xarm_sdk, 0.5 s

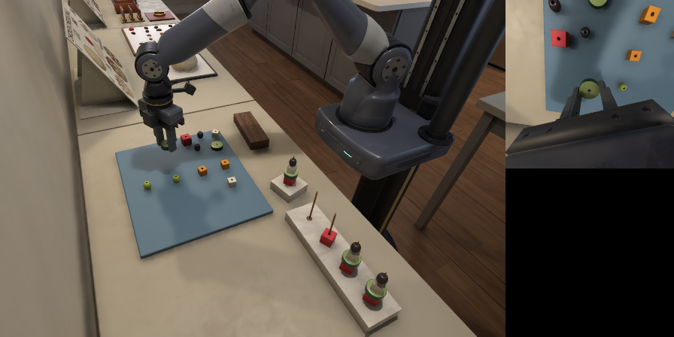R 613 -134 81, 0 0 -100, -48 88 0, 34. Base. Camera 714 554 590, -35 -66 -66, -90 43 5
arm.set_servo_cartesian([613.1, -133.7, 80.6, -179.9, 0.0, -151.5])
arm.set_gripper_position(267)
base.move(0.0, 0.0, 0.0)

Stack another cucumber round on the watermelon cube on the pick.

arm.set_servo_cartesian([583.4, -85.0, 90.1, -180.0, -0.1, -151.5])
arm.set_gripper_position(230)
